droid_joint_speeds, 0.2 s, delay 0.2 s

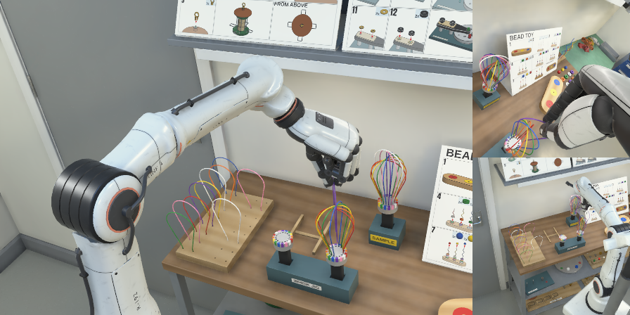R joints 25 -2 102 -56 76 53, 491 -315 334, 4 1 -100, 3 -100 -1, 0, tips 22 55 177, 23 75 179, 9 62 97, -14 58 87, -30 57 79. Torso joints 556. Base. Camera -477 -362 1098, 79 21 -57, 15 -98 -14

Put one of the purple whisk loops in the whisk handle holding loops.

[0.00, 0.03, 0.10, 0.00, -0.11, 0.14, 1.00, 0.000, 0.000, 0.000, 0.000, 0.000, 0.000, 0.000, 0.000, 0.000, 0.000, 0.000, 0.000, 0.000, 0.000, 0.000, 0.000, 0.000, 0.000, 0.00]
